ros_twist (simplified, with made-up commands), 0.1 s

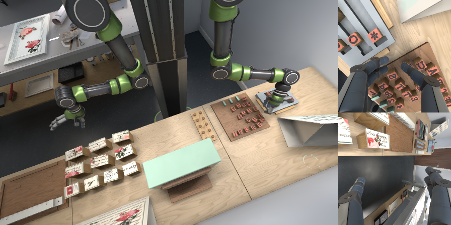R 218 -595 1083, 26 -72 -65, 22 -61 76, 126, tips 0 -75 146, 12 74 147, -12 74 147. L 245 563 920, -2 3 -100, 89 -45 -4, 26, tips 0 22 146, 12 -21 147, -12 -21 147. Base. Camera 611 -22 1799, -46 -2 -89, 15 98 -10

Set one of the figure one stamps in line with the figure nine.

right_twist: {linear: {x: 0.000, y: 0.000, z: 0.000}, angular: {x: 0.00, y: 0.00, z: 0.00}}
right_gripper: {position: 0.126}
right_thumb: {thumb_x: 0.000, thumb_y: 0.000, thumb_z: 0.000}
right_index: {index_x: 0.000, index_y: 0.000, index_z: 0.000}
right_middle: {middle_x: 0.000, middle_y: 0.000, middle_z: 0.000}
left_twist: {linear: {x: 0.080, y: -0.138, z: 0.001}, angular: {x: -0.03, y: 0.01, z: -0.63}}
left_gripper: {position: 0.026}
left_thumb: {thumb_x: 0.000, thumb_y: 0.000, thumb_z: 0.000}
left_index: {index_x: 0.000, index_y: 0.000, index_z: 0.000}
left_middle: {middle_x: 0.000, middle_y: 0.000, middle_z: 0.000}
cmd_vel: {linear: {x: 0.000, y: 0.000}, angular: {z: 0.00}}
